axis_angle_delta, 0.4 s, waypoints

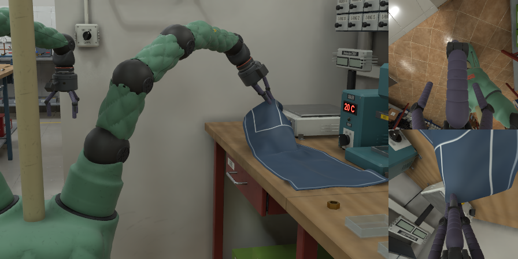R 408 -756 1026, 0 -59 -81, 0 81 -59, 7. L 493 -49 974, 0 0 -100, 0 -100 0, 102. Camera -1183 -184 1269, 96 -18 -21, -18 -98 1

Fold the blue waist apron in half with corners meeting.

right position: 4.1 3.5 3.1; rotation: 0.06 0.04 1.00 2.4; gripper: 0.6
left position: 0.0 0.0 0.0
